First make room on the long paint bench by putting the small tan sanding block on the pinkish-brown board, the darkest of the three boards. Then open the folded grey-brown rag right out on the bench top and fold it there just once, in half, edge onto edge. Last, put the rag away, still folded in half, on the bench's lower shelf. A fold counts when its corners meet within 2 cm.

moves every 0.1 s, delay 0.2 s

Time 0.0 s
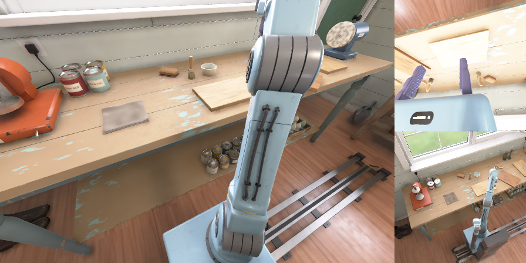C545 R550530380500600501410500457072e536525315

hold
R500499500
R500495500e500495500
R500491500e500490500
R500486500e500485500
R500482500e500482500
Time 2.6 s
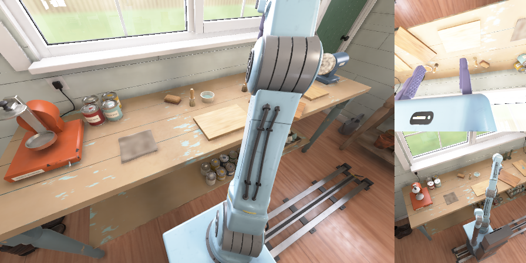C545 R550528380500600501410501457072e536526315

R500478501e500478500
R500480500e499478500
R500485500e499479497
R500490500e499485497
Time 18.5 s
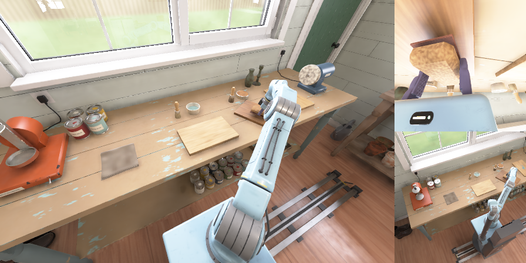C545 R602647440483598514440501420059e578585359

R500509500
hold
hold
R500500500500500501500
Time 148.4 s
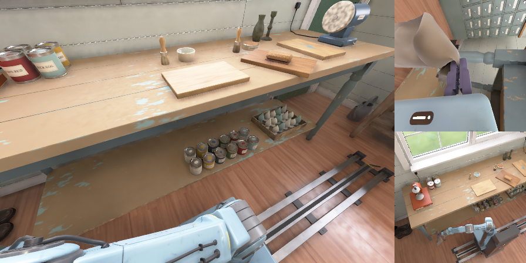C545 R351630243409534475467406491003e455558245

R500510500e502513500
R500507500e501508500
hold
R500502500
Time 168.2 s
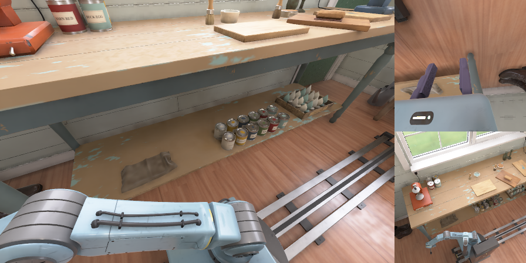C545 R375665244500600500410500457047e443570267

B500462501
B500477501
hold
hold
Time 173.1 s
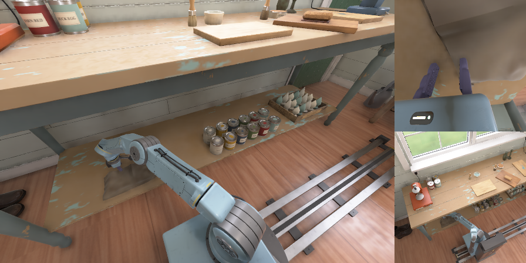C545 R383700370501600498543497410043e450615341

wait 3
R500501500
R500502500
R500503500
hold
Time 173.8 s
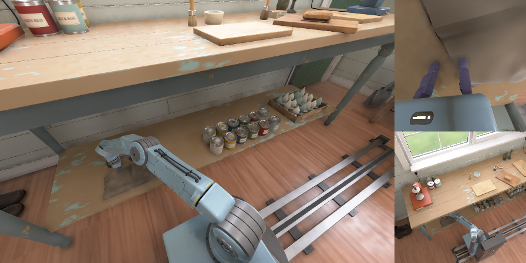C545 R383701370501600498543498410043e450615341

R500502500
R500502500
R500502499
R500502499
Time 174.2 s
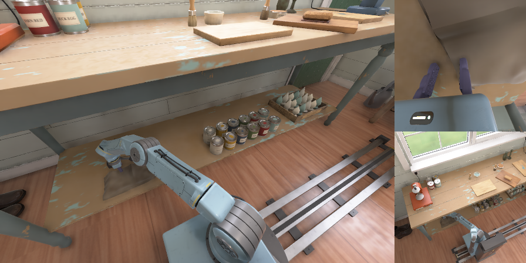C545 R383701370501600498543498410043e450616341

hold
R500502500
hold
hold
R500502500499500500469
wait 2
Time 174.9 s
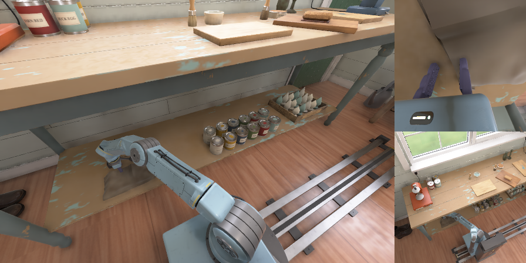C545 R383702370501600497543497410040e450617341

hold
hold
hold
R500502499500500499487
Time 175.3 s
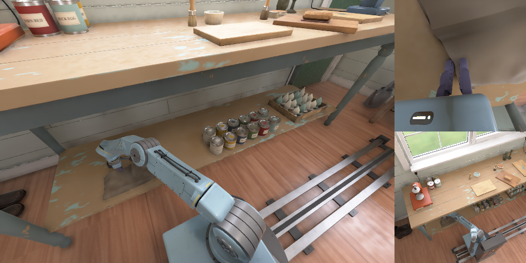C545 R383702370501600497543497410013e450617341

R500501499
R501500499
hold
hold
R500501500
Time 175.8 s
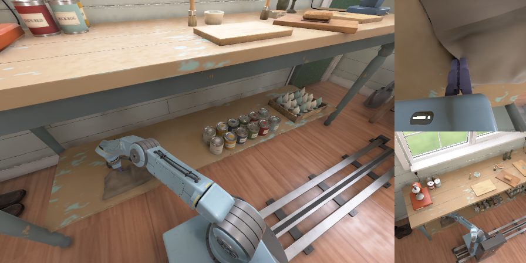C545 R383702370502600497543497410002e450617341

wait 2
R501489497501500501500
R503478494502499501500
R506474490
R510478484501500500500
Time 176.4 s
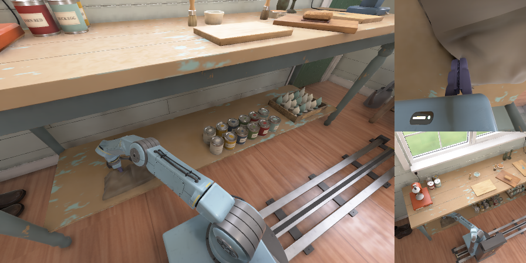C545 R384700369501600497543497410002e450614341

R513482479
R515487477
R513491480
R509493485
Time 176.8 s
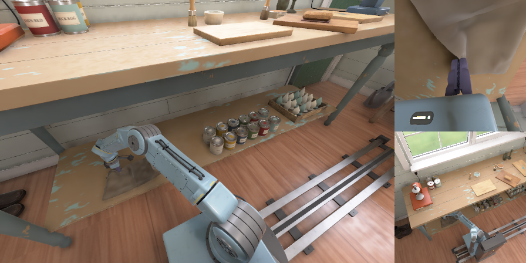C545 R388690362500600500543500410002e454594341

R505497492
hold
hold
hold
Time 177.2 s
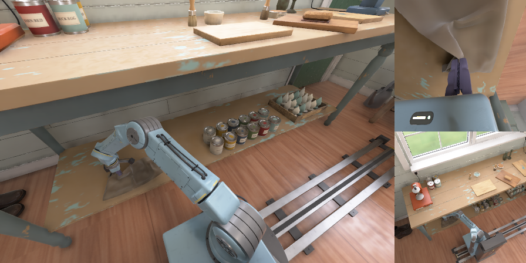C545 R392688356501600500543499410002e456589341

hold
R494503510
R488506519
R486511522
R486514521
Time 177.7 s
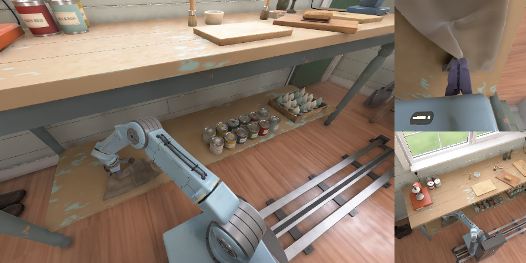C545 R390688359501600499543499410002e454594341

R489518517
R492519514
R494517511
R495514508
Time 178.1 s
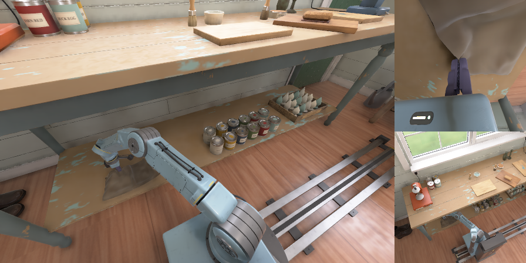C545 R385694367501600499543499410002e452604341

R497508504
hold
hold
hold
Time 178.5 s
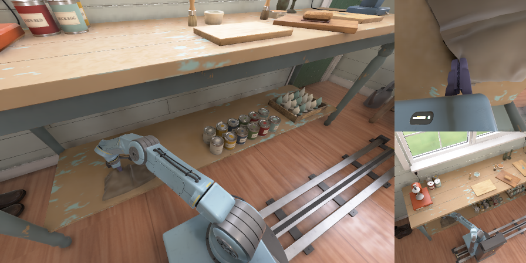C545 R383700370501600499543499410002e450614340

R500499501500500500516
R499497502500500500524
R498494504
R497491505500500500525
R498484504
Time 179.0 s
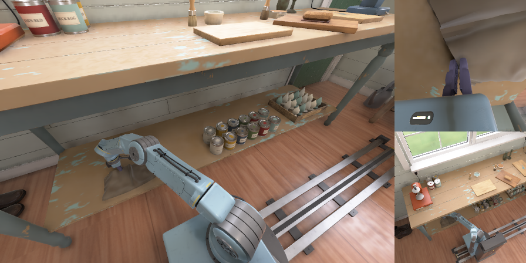C545 R383699371501600500543499410015e450614340

R500477501500500500505
R501476499
R501481498
R501489498
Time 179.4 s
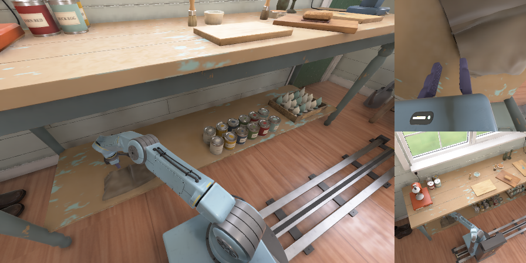C545 R382691372500600500543499410039e450608340

hold
hold
hold
B500497500
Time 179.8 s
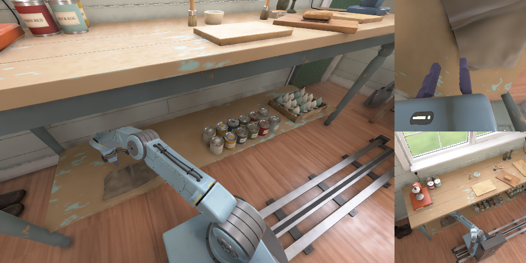C545 R383687371501600500543499410039e451605340

B500486500
B500471500
B500456500
B500448500
B500445500
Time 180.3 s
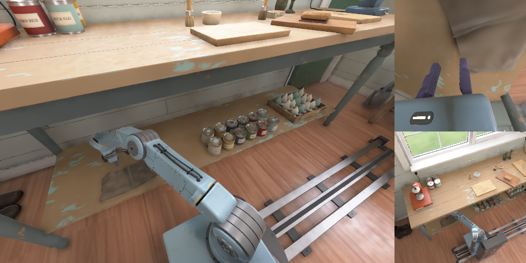C545 R383687371501600500543499410039e454605342

B500447500
B500454500
B500466500
B500481500
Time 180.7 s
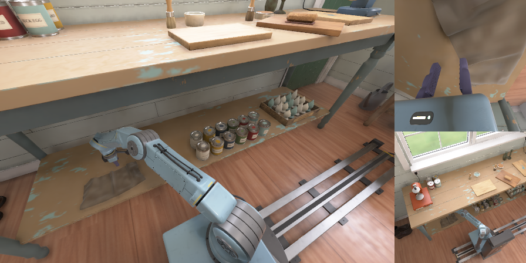C545 R383687371501600500543499410039e451605340

hold
hold
hold
hold
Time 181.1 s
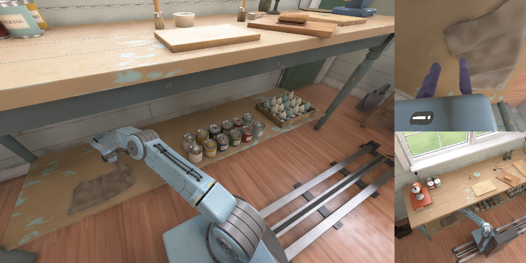C545 R383687371500600499543499410039e451605340

hold
R501500499500504500500
R501501497500509500500
R502501496500513500500
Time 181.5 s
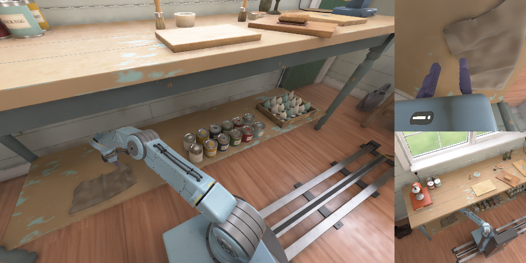C545 R383687371501600500543499410039e451605340

R503501495500516500500
R503501495500517500500
R503501494500518500503
R503501494500518500500
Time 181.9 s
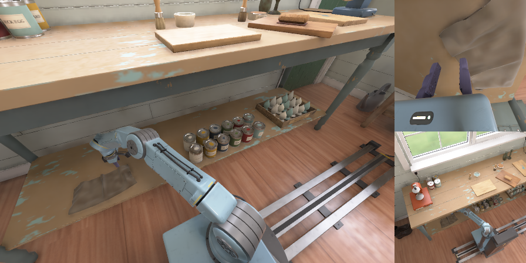C545 R383687370500600499526499404039e451603340

R503501494500518500500
R503502494500518499500
R503501495501518499500
R502501495501518500500
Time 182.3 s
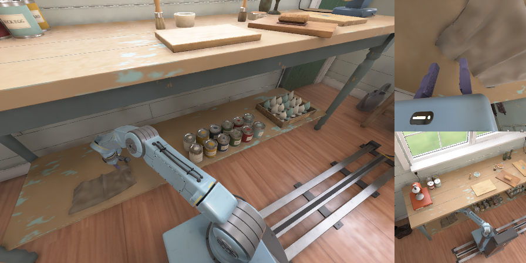C545 R385688367500600499499499400042e451600339

R503501495500518500500
R503501494500517500500
R503501494500517500500
R503501494500518500500
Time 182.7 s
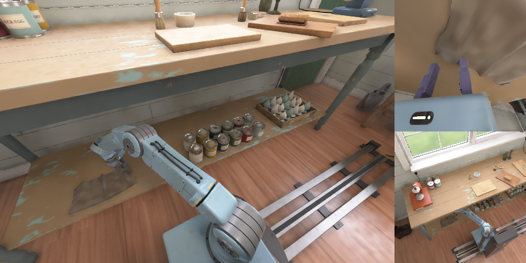C545 R386689365500600500469500405042e451596337

R503502495500518500503
R502501495500518500503
R503501495500518500500
R503501494500518500500
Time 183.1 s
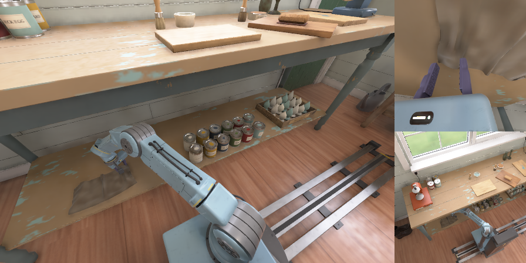C545 R387689363500600500448500415042e450594336

R503501495500517499500
R503501494500517499500
R503501495501517500500
R503501495501516500500
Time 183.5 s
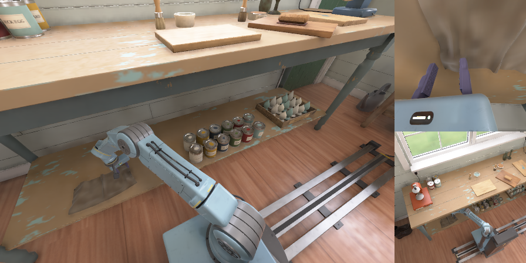C545 R388690360500600500427500432045e449592334

R502501495500514500500
R502501497500511500500
R501500498500507500500
R500500499500503500500
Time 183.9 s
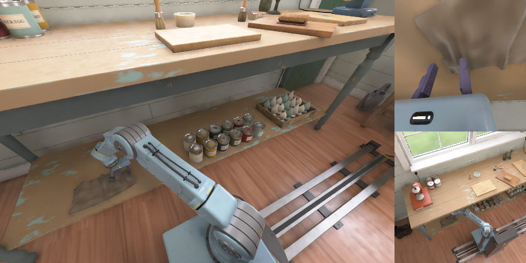C545 R390690358500600500413500451045e448590331

hold
hold
hold
R499509500500500500497
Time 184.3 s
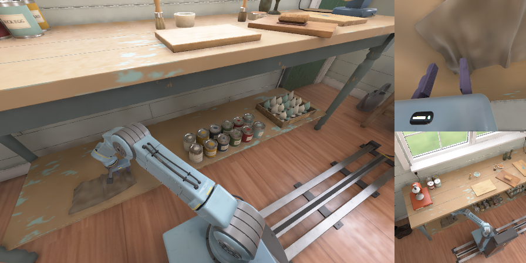C545 R390690358500600500410500457045e448589331

R498517499e498514504
R499520499
R500516500
R500514500
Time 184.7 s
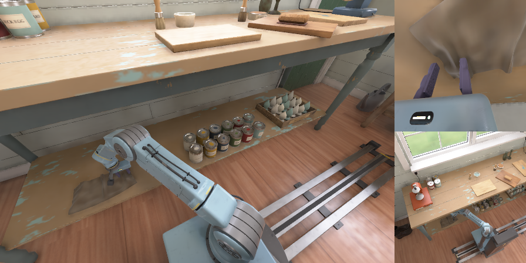C545 R389695357500600500410500457042e447592331

R499511500
R500506500
R500502500
hold
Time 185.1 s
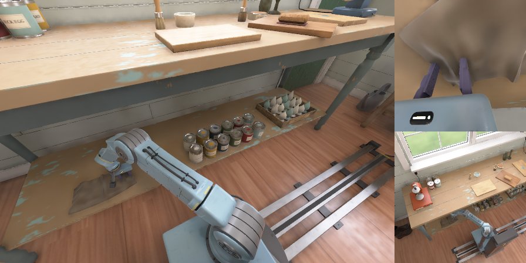C545 R389701357500600500410500457042e446598332

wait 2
R500501500
R500502500
R500503499
R500503499
R500503500
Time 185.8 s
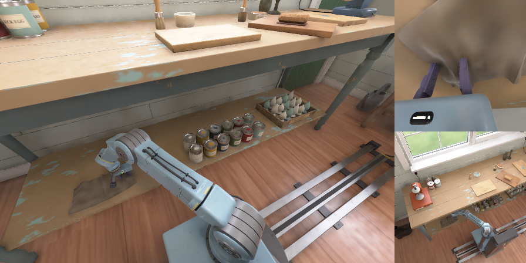C545 R389701357500600500410500457042e446598332

R500504500
hold
hold
R500503500
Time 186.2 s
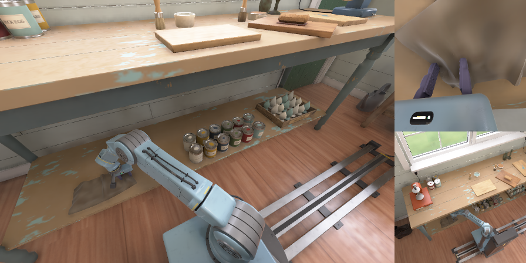C545 R389702357500600500410500457042e446599332

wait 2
R500503500499500500470
hold
R500503500500500501500
hold
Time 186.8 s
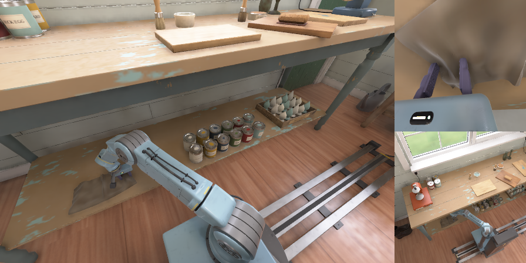C545 R389702357501600500410501457036e446599332

hold
hold
R500503499500500500487
R500502499
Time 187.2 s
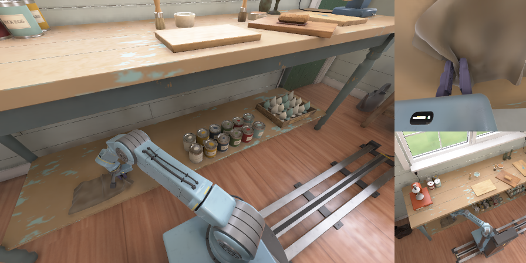C545 R389702357500600500410500457013e446599332

hold
hold
hold
hold
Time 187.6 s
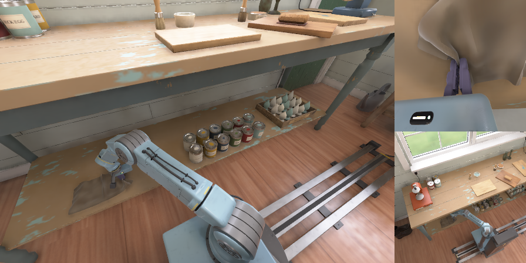C545 R389702357500600500410500457003e446599332

R494492499
R487481497499500501500
R481475495498500503500
R480478494497500505500
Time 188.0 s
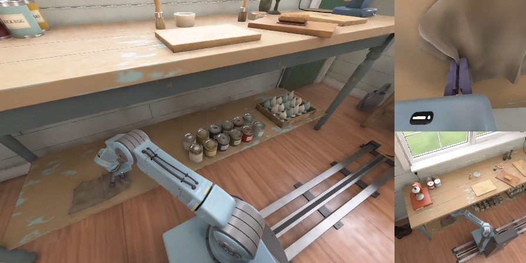C545 R386698357500600500410500457003e446597331

R476480492496501510500
R473482490494502514500
R470482488492503517500
R469482487492503518500
